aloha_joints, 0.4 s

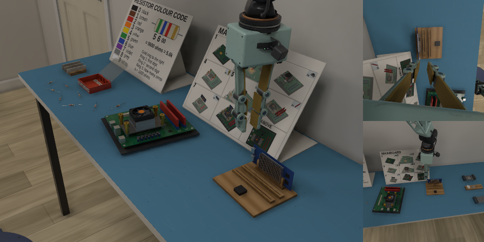R joints 41 53 86 0 42 64, 703 -579 151, 0 1 -100, -96 27 0, 28. Torso joints 232. Camera 75 -1125 632, 52 68 -51, 79 -61 0
[0.713, 0.928, 1.496, 0.008, 0.725, 1.125, 0.16, 0.232]

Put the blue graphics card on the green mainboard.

[0.748, 0.963, 1.400, 0.006, 0.779, 0.924, 0.16, 0.232]
